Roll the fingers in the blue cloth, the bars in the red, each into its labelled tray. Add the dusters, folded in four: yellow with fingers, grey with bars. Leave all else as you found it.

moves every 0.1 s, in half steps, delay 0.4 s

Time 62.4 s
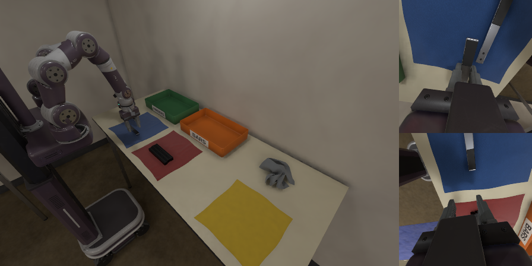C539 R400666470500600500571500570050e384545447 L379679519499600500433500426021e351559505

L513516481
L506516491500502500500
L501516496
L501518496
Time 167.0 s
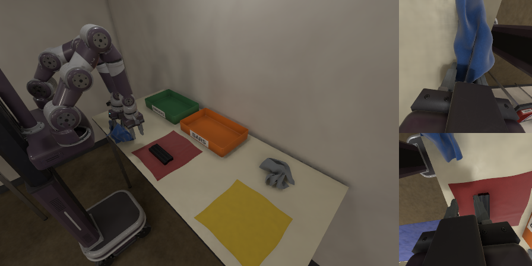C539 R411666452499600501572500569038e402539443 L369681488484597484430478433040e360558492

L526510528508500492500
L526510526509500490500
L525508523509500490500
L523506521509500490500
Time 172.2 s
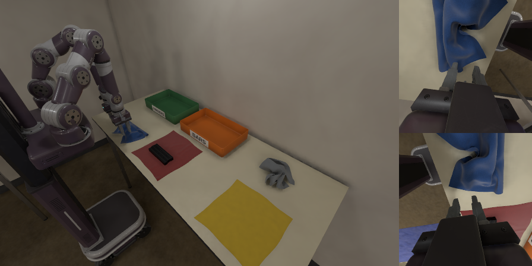C539 R387673468502600500573499569030e384547462 L361674501501600501428501431036e349547496

R483534487 L487534478501500498500
R487536488500500500503 L490534485501500498503
R490532491 L492532490
R491522494500500500495 L496524493500500500494
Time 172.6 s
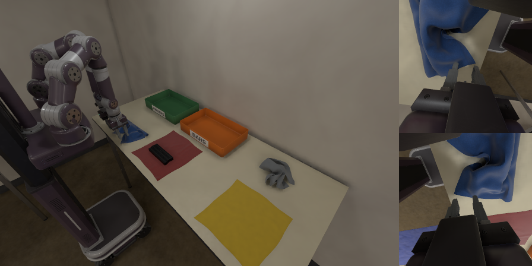C539 R381681468503600503572495569034e377555460 L357681493502600503428504431034e355555490

R495512495e489516464 Le423512479
Le339514461
L495496495e371510470
R496494499 Le414508481
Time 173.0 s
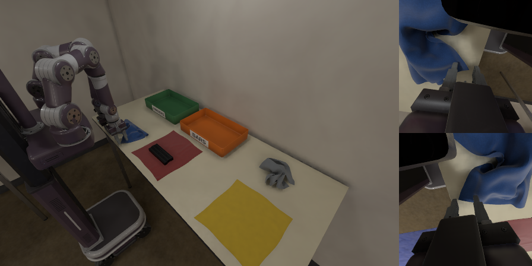C539 R378688466503600503572496569037e375562459 L355688490503600503428505431037e359562489

Le424514484
Le422514483
Le422514481
Le422514481
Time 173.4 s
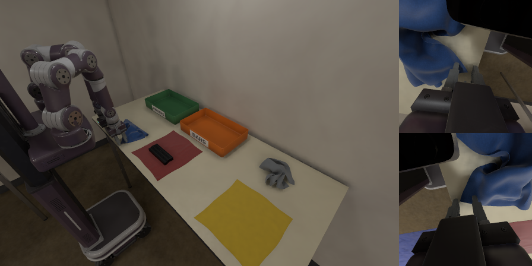C539 R378689466503600503572495569032e374563455 L355689489503600504428505431032e348562486

Le422514481
Le420514481
Le420514481
Le420514481
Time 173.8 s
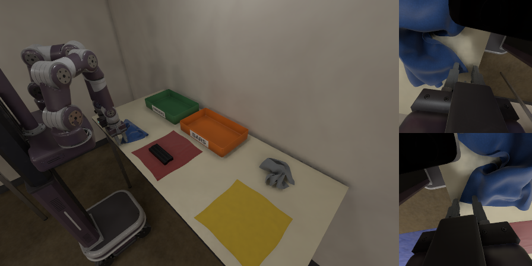C539 R378689466503600503572496569032e374563455 L355689489503600503428504431032e348562486

hold
hold
hold
R497502503 L504504501
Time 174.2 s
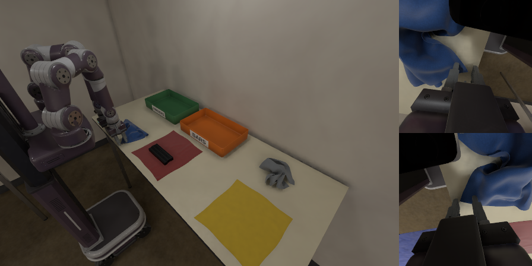C539 R378689466503600503572496569032e374563455 L355689489503600503428504431032e348562486

R497506505 L509508505
R497508503 L507508504
R498506501 L501506502
R498504499
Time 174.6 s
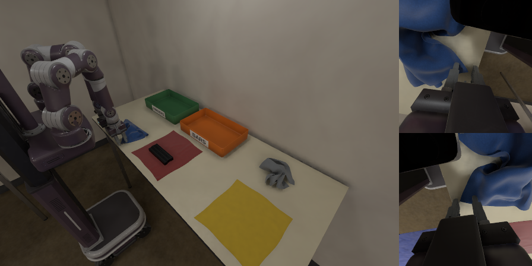C539 R378689466503600503572496569032e374563455 L355689489503600503428505431032e349563486

L498502499
hold
hold
hold
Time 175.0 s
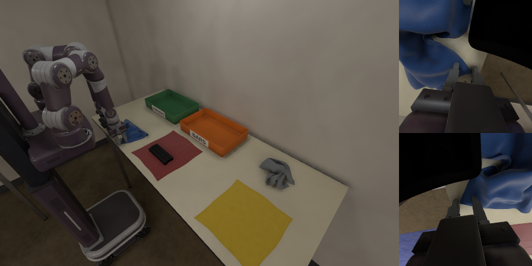C539 R378691467503600503572496569032e374565456 L356691490503600503428504431032e350564487

R499502498500500500494 L498502499500500500495
R497502497
L497502497
hold
hold
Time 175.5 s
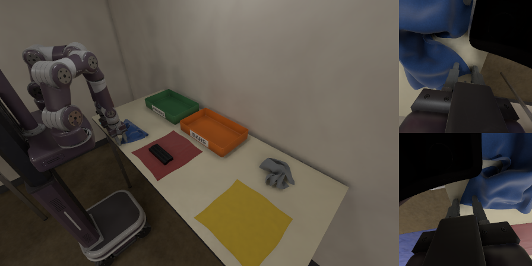C539 R378691467503600503572496569032e374565456 L356691490503600503428504431032e350564487

hold
hold
R498502499500498500504
hold
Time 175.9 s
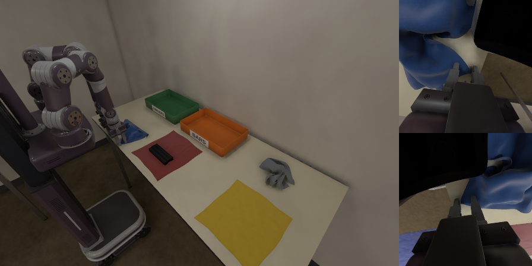C539 R377691467503600503572496569026e374565456 L356691490503600503428504431028e350564487

R498502499500500500491 L500502500501500498495
R498502499502500499493 L498502499
R500500500502500499500
R499502498
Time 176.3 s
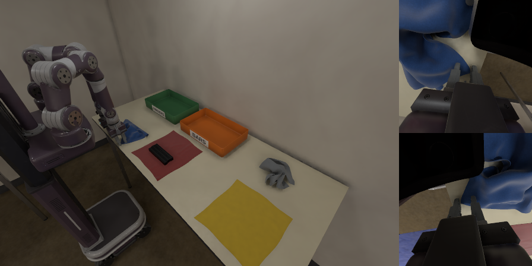C539 R377691467503600503572496569030e374565456 L356691490503600503428504431027e349564487

hold
hold
R499502498500500500494 L498502499500500500495
R499500498 L497502497
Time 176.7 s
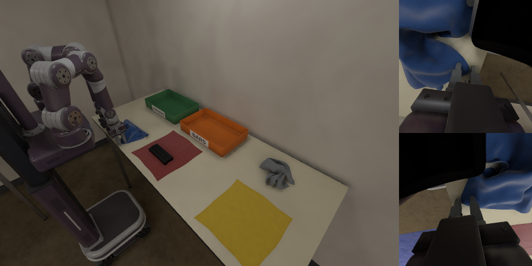C539 R377691467503600504572495569022e373565455 L356691490503600503428505431022e349564487

hold
hold
hold
hold
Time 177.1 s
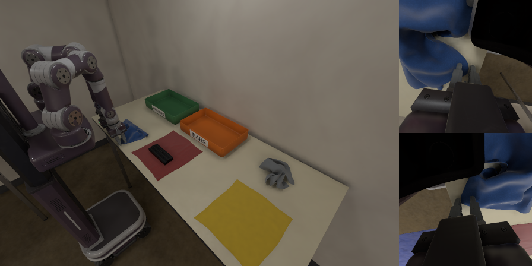C539 R377691466503600503572496569016e373565455 L356691490503600503428504431017e349564487

R498500499500500500496 L498500499500500500495
hold
hold
R501500498
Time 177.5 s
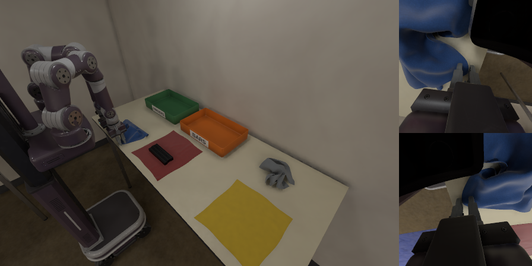C539 R377691467503600503572495569016e373565455 L356691490503600503428504431017e349564487

hold
R499500498500500500496 L498500499500500500497
L498500499500500500505
R498500499 L499500498500500500490
hold
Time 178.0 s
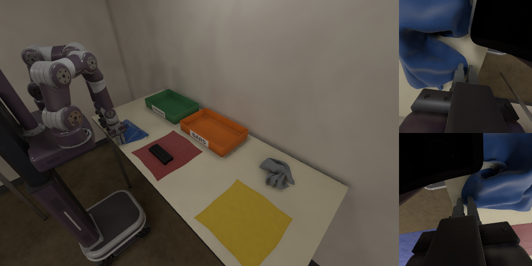C539 R377691467503600503572495569012e373565455 L356691490503600503428505431012e349564487

R498500499500500500497 L498500499500500500505
L498500499
R498500499500500500505
hold
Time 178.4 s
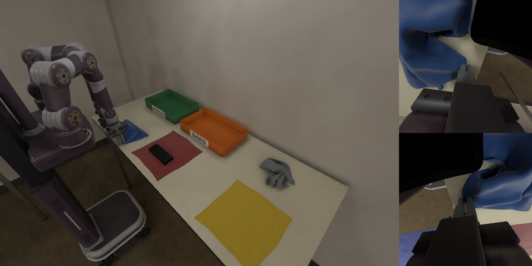C539 R377691467503600503572495569007e373565455 L356691490503600503428505431002e349564487

hold
R501500498500500500497
hold
R498500499500500500505
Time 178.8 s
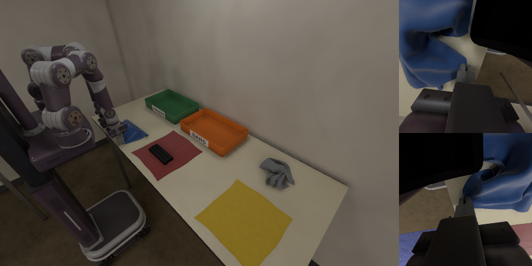C539 R377691467503600503572495569004e373565455 L356691490503600503428504431004e348564487

hold
hold
hold
hold
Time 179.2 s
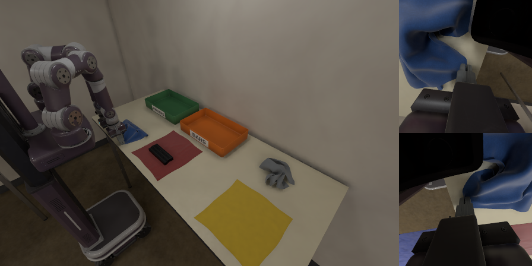C539 R377691466503600503572496569003e373565455 L356691490503600503428504431004e348564487

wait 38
R501500498500500500495 L498500499500500500495
hold
hold
R498500499
hold
hold
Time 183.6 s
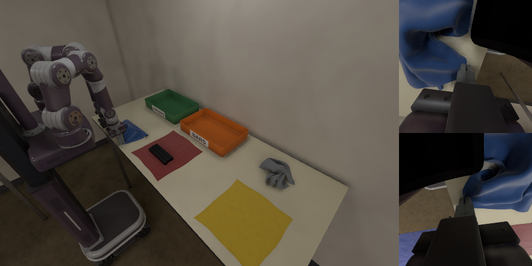C539 R377691466503600503572496569002e373565455 L355691490503600503428504431002e348564487

hold
hold
hold
Re500504492
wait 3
Re498504491
